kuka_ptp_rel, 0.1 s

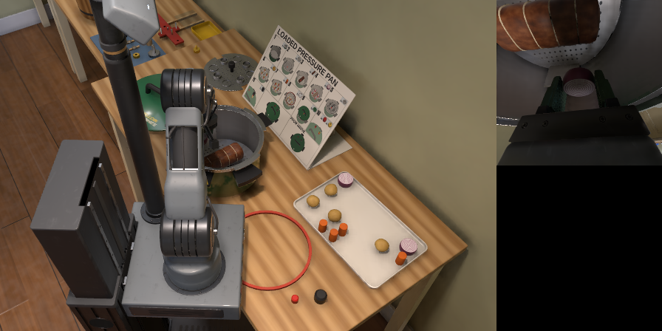R joints -92 33 108 12 31 -48, 27 464 124, -11 13 -99, -77 -64 0, 49. Torso joints 543. Base. Camera 219 -582 1254, -2 64 -77, 100 3 0

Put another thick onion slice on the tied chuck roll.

PTP_REL {A1 0.09, A2 0.12, A3 -0.09, A4 0.04, A5 -0.01, A6 -0.12}
GRIP(42.7)
